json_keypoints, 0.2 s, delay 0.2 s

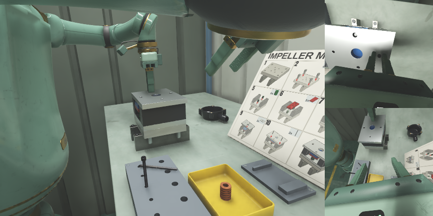R 510 -117 248, -23 67 -71, 95 32 0, 70. L 416 178 169, 0 0 -100, 13 99 0, 18. Base. Camera 265 -479 287, 26 92 -27, 95 -29 -7
{"right": {"points": [537.6, -197.5, 333.1, 467.6, -131.6, 248.5, 552.7, -102.9, 248.1]}, "left": {"points": [415.9, 178.0, 288.8, 418.6, 197.3, 168.9, 413.8, 159.6, 168.7]}, "base": [0.0, 0.0, 0.000]}

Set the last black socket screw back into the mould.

{"right": {"points": [537.6, -197.4, 333.1, 467.7, -131.5, 248.4, 552.8, -102.8, 248.1]}, "left": {"points": [416.1, 177.3, 306.6, 418.6, 196.4, 186.6, 413.8, 158.7, 186.5]}, "base": [0.1, 0.2, 0.000]}
